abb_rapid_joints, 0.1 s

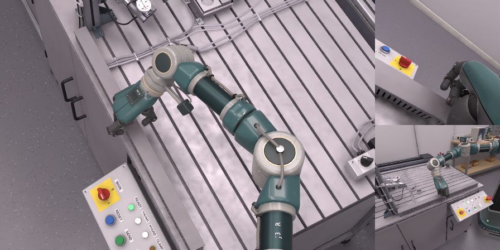R joints 66 82 -72 53 129 -76 -79, 451 -587 37, -2 5 -100, 72 69 2, 29, tips 16 16 107, 16 77 108, 6 44 74, -10 41 63, -21 39 59. Torso joints 579. Camera 215 21 1366, 8 -44 -89, -95 -29 6
MoveAbsJ [65.9,82.3,-72.0,53.1,129.4,-76.5,-79.5], vmax, fine, tool0;
g_MoveTo 29.2;
Set_thumb [16.1,16.2,106.8];
Set_index [16.3,77.4,107.5];
Set_middle [6.3,43.5,73.7];
Set_ring [-9.6,41.1,63.3];
Set_little [-21.4,39.3,59.2];
Set_torso [578.9];

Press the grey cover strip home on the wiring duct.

MoveAbsJ [66.9,82.4,-71.2,52.8,128.8,-78.0,-78.8], vmax, fine, tool0;
g_MoveTo 28.8;
Set_thumb [16.0,16.3,106.7];
Set_index [16.3,76.8,107.6];
Set_middle [6.3,43.4,74.4];
Set_ring [-9.7,41.0,64.1];
Set_little [-20.8,39.4,58.9];
